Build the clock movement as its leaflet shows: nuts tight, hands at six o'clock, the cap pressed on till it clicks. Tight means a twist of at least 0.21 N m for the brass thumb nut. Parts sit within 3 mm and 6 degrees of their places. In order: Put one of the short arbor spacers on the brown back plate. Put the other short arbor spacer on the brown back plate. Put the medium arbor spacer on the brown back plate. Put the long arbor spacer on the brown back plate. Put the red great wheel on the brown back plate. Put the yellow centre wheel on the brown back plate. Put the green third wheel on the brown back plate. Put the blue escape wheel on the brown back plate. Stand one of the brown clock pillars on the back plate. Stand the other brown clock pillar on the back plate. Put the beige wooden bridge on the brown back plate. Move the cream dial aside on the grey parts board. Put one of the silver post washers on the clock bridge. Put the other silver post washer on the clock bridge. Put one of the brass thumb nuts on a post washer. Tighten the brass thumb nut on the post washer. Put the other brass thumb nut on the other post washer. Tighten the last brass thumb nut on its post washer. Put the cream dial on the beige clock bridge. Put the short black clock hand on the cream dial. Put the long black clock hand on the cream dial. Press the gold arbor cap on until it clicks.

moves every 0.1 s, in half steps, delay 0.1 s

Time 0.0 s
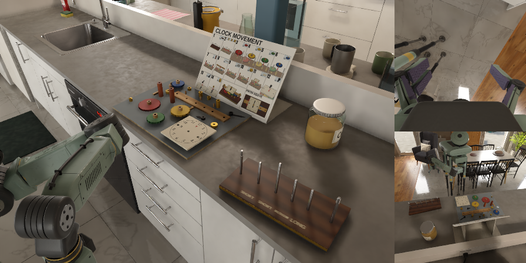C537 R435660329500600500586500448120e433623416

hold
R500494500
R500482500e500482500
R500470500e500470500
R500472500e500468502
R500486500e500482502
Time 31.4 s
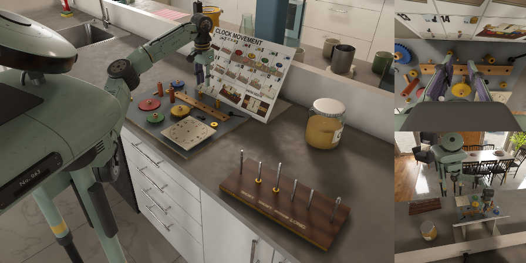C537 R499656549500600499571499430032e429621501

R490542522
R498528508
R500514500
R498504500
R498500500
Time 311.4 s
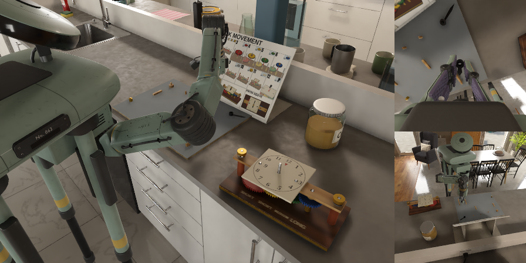C537 R510640494500600499528499404015e493615413

B489484472
B482475457
B477469447
R500500498502500500500 B474466441
B473466439
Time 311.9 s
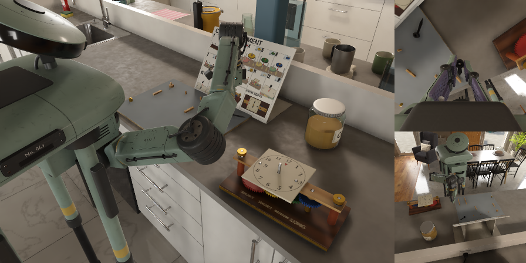C537 R525640468500600499517499401015e498614390

B475468444
B480474454
B487482468
B494492484
hold
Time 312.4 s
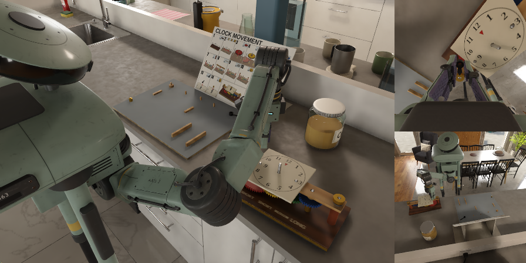C537 R542640422500600501498501400015e502615350

hold
hold
hold
hold
hold
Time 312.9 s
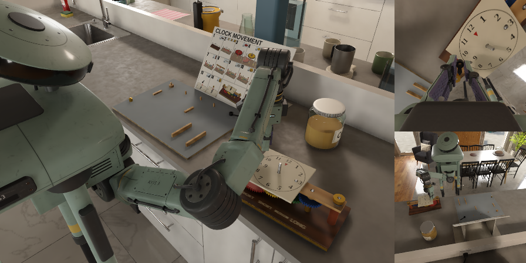C537 R543640421500600500497500400015e502615350

R502494494500490500500e490486496
R506490486500476500500e484478494
R512484472500458500500e484488490
R518482462500444500500e480486488
R522478454500436500500e486492488
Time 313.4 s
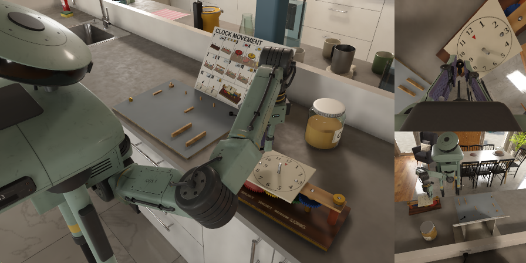C537 R544638418500600500514500401015e499612348

R520476454498436500500e490496490
R520482456498438500500e488496490
R518490464500446500500e490498492
R512500472500456500500e494506490
R510510480500466500500e492502490
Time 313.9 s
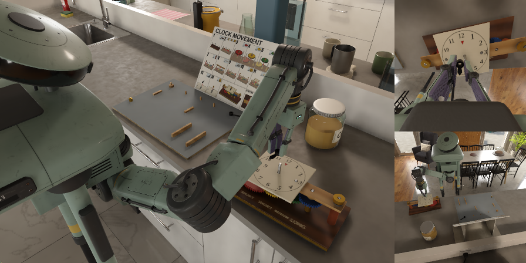C537 R549633407500600500565500424015e496611345

R506518492498482500500e490494492
R502518500e488492494
R500512502e492496496
hold
R500502500
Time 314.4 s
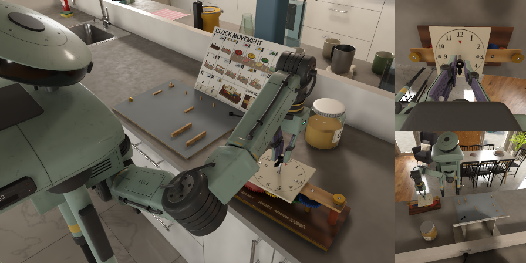C537 R551637405500600499576499435015e494610344

R498502498
hold
R500500500
hold
hold
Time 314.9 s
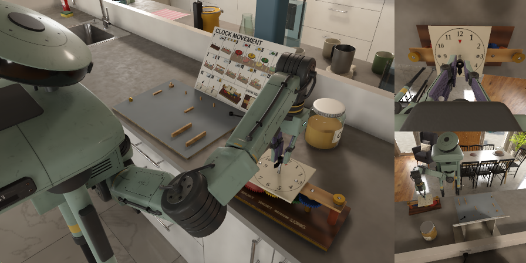C537 R551637404500600499576499435015e494610343

R500504500
R500508500502502498500
R500512500
R498512500
R500512500
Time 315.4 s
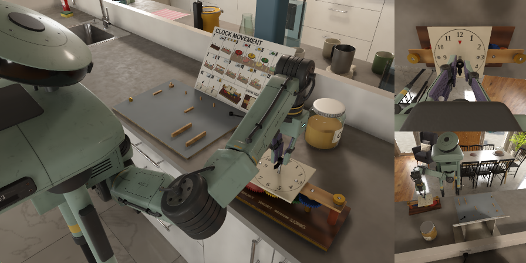C537 R551639404501600500575499434015e494611342

R500510500
hold
R500502500
hold
hold
R502510500
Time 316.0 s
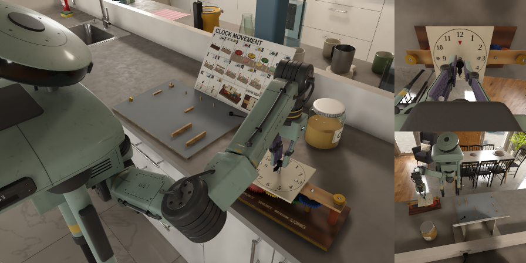C537 R550641404501600500575499434015e494612342

R502520500
R502528502
R502528502e500508496
R502522502e498504496
R502514500
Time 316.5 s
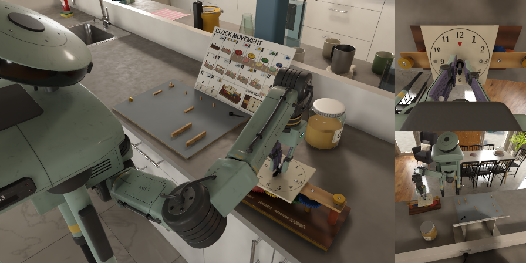C537 R551646404500600500575500434015e494615341

hold
R502504500500500500514
R502502502500500500513
hold
hold
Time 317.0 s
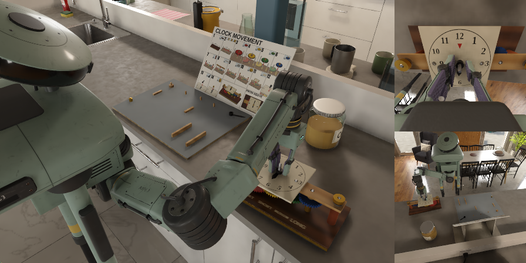C537 R551648405501600500575500434027e494615340

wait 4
R498498500
hold
hold
hold
R500500500500500500484
hold
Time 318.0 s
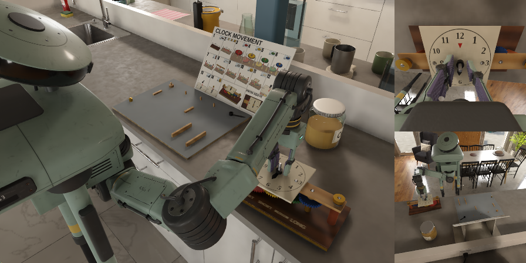C537 R551647404501600500575499434028e494615340

hold
hold
hold
hold
R500500500500496500500
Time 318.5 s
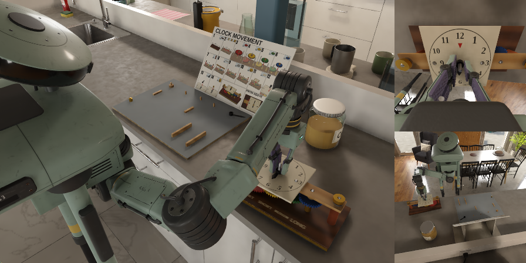C537 R551647404501600500575499434016e494615340

R500500500500488500500
R500500500500486500500
hold
R500500500500498500514
hold
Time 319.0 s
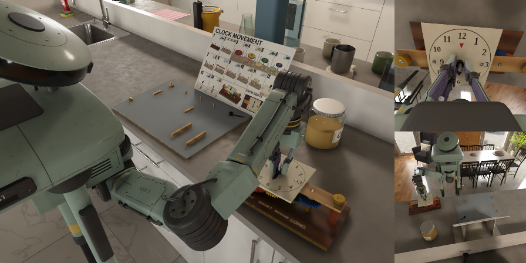C537 R551647404501600500580499440016e494616340

R500500500500500500504
hold
R500500500500500500504
hold
hold
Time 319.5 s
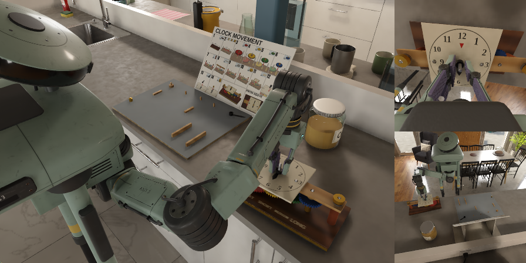C537 R551647404501600500580499440021e494616340

hold
hold
hold
R500482500
R498460504500502500504
R492442526500512500500
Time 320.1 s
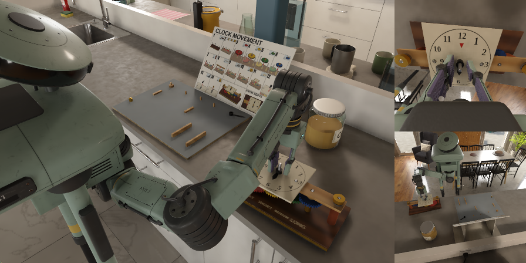C537 R551646404501600500580500440028e494616341

R488436552500522500500e524470542
R483448580500528500500e537478556
R481470600500532500500e541482564
R477482610500534500500e539478570
R475488610500532500500e535480570
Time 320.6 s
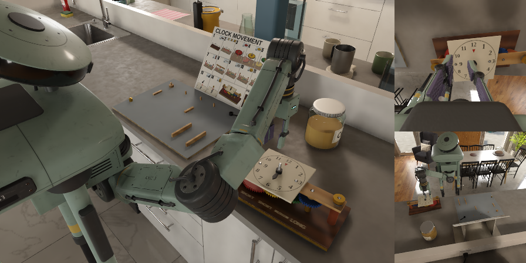C537 R547633420501600500566500425032e501609352

R475494608500532500500e529480570
R475500608502532500500e523476572
R475506608502532500500e517476572
R475512606502532500500e515478572
R477524602502532500500e519490572
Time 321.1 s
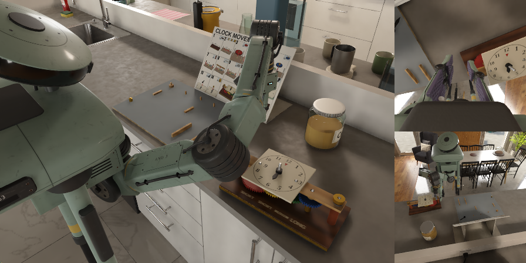C537 R540632449500600499541499409032e508603372

R479532602502532500500e531516576
R479538604502534500500
R477538602502532500500
R477540602502532500500
R481544600502532500500e519530584
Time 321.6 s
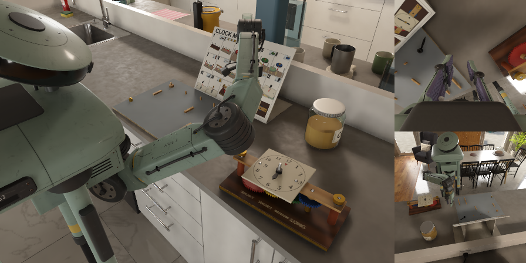C537 R534640477500600499512499401032e514604393

R485548602502534500500e515534586
R485552602502534498500
R485558594500532498500
R485564584502530500500
R489566564502526500500
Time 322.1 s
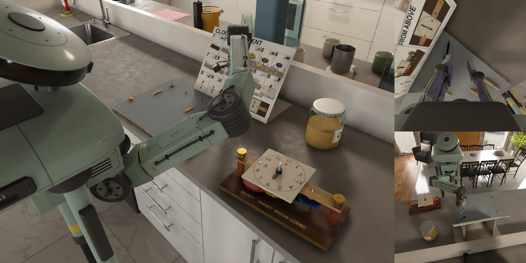C537 R529652503500600499482499402032e516610417

R492560538502520498500
R496542516502510498500
R498528504e504506498
R500514500
R500506500
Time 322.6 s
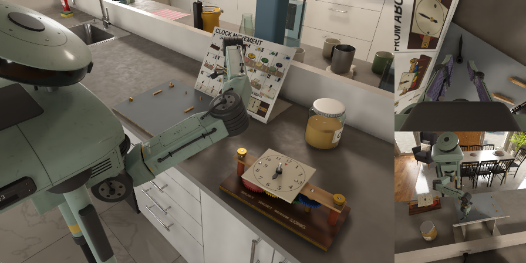C537 R527666513500600500467500405032e517616424

hold
R500500502
hold
hold
hold
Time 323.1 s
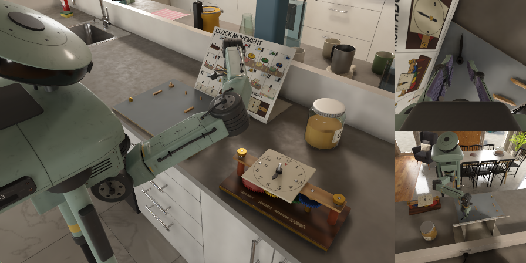C537 R527666513500600500468500405032e517616424

R500510502
R500518504
R500522502
R500520502
R500516502
R500510502
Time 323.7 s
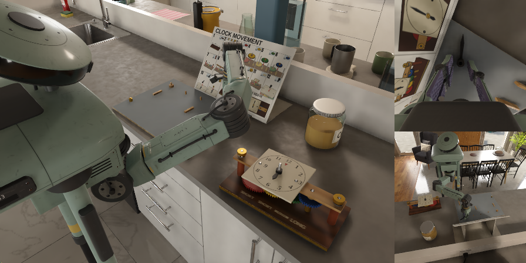C537 R527670514500600500468500405032e518618424

hold
hold
R500500500500500500476
hold
hold
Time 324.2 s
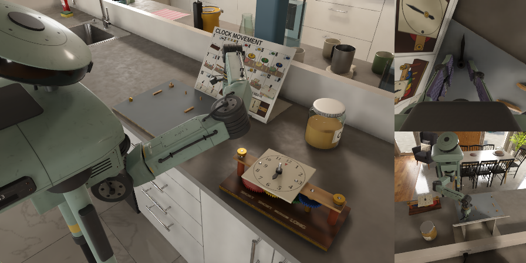C537 R527672514500600500468500405030e518619425

hold
hold
hold
hold
hold
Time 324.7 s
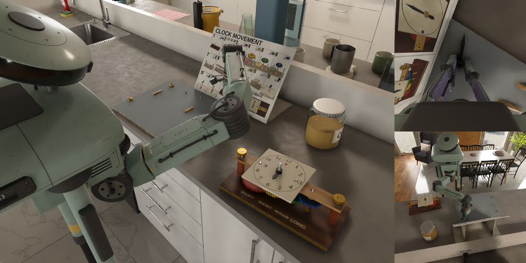C537 R527672514500600500468500405016e518619425

hold
hold
R498480500
R498460496500496500500
R504442472500486500500e494472478
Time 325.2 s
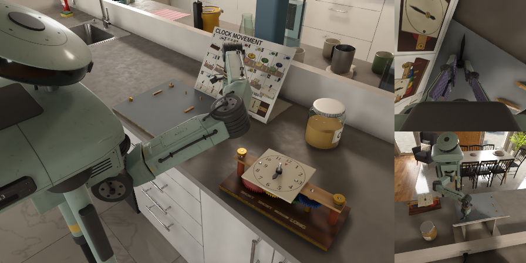C537 R527669514500600500468500405016e518619425

R513436442500476500500e498466448
R515442418500470502500
R517450402498466502500
R519460398498466500500
R521466398498466500500e499490412
